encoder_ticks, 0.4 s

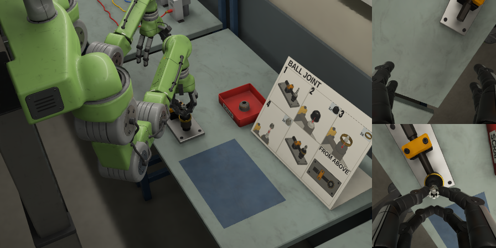R joints -49 11 62 30 135 127 -152, 417 189 123, 0 0 -100, 91 -40 0, 11, tips 19 -13 146, 18 14 146, -18 5 145, -18 -5 145. L joints 38 -4 77 40 60 -148 47, 443 480 181, 0 0 -100, -91 -42 0, 126, tips 18 74 146, 18 -74 146, -18 -74 147, -18 74 147. Torso joints 803. Base. Camera -70 -1061 1260, 27 69 -67, 90 -43 -8
1491,2168,2750,2390,3581,3495,315,11,19,-13,146,18,14,146,-18,5,145,-18,-5,145,2479,2006,2926,2498,2736,360,2587,126,18,74,146,18,-74,146,-18,-74,147,-18,74,147,803,0,0,2048

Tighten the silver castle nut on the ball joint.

1492,2166,2747,2391,3583,3492,315,0,19,2,139,17,-10,134,-18,-17,133,-18,15,133,2479,2006,2927,2499,2736,360,2587,126,18,74,147,18,-74,147,-18,-73,147,-18,74,147,803,0,0,2048
